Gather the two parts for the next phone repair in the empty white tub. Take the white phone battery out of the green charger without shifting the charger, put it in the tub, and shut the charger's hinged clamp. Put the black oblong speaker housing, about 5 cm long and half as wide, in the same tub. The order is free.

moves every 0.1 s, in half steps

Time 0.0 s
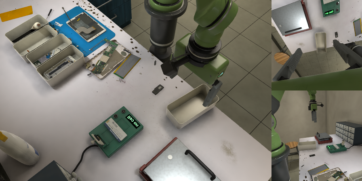C559 R533631328500600500434500575104

hold
R496502500
R487504499
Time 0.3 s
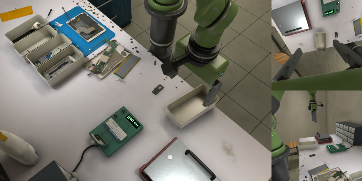C559 R533631328500600500434500575104

R471512498
R452518497
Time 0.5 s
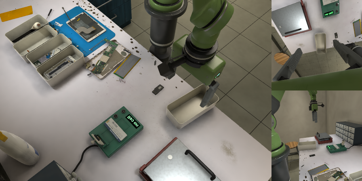C559 R531631328500600500434500575104

R434528495
R421534494
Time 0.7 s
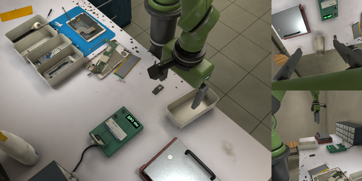C559 R524634328500600500434500575104

R414542492
R411544490500500500497
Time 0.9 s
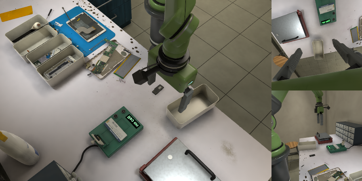C559 R516638327500600500434500575104

R411550490
R414552492499500502496
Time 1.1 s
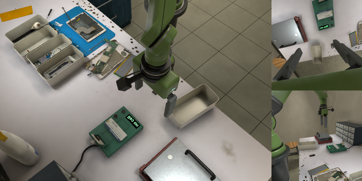C559 R508643326501600500434500575102

R417556492
R419562493
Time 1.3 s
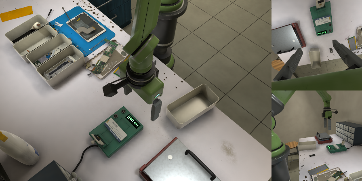C559 R501647326500600500434500575100

R426566493500500500500
R431570493
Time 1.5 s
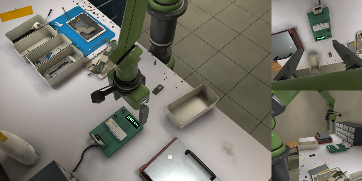C559 R492655325500600500434500575100

R439576494
R447582497499500502497
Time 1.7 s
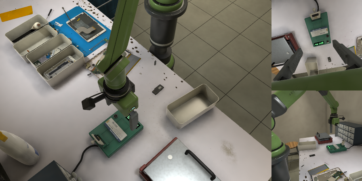C559 R486662324500600500434500575100

R462580497499500502497
R475574498500500500497
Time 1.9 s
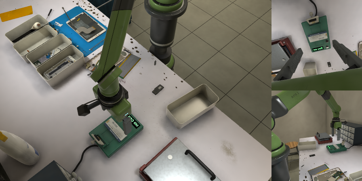C559 R481670324500600500434500575097

R487558499
R493538500
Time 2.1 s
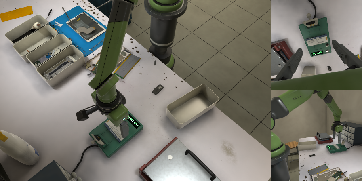C559 R480676324501600500434500575097

R498520499
R500508500
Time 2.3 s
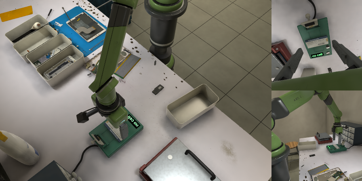C559 R479679324500600500434500575097

hold
hold
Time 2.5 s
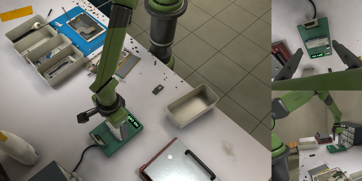C559 R479679324500600500434500575097

R500506500
R500514500
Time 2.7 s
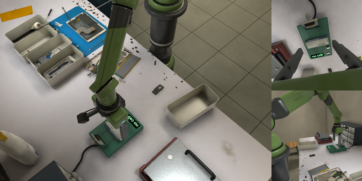C559 R479680324500600500434500575097

R500526500500502500500
R500530500
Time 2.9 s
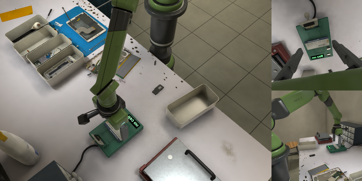C559 R479682324500600500435500576097

R502534501
R500532500
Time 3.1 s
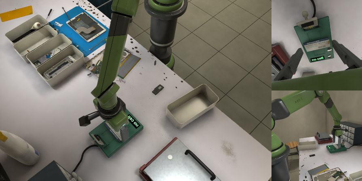C559 R480685324500600500435500576097

R500526500500502500500
R500520500
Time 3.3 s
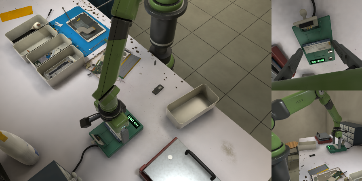C559 R480688324500600500435500576097

hold
hold
